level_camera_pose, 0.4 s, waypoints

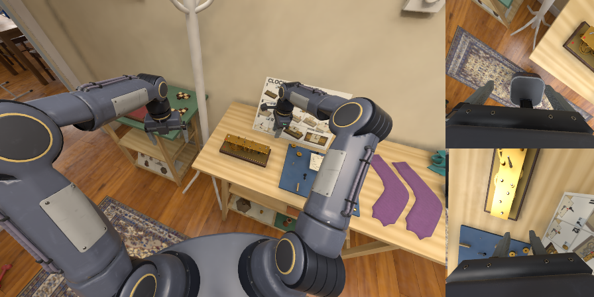R 260 595 574, 0 100 0, 1 0 100, 40. L -200 486 426, 0 100 0, 99 0 11, 110. Base. Camera 736, 0 78 62, 100 0 0
R565649394500600500501500600040 L450621357500600500599500511110 B500500500

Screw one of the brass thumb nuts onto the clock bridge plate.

R596669397500600500466500594040 L450622357
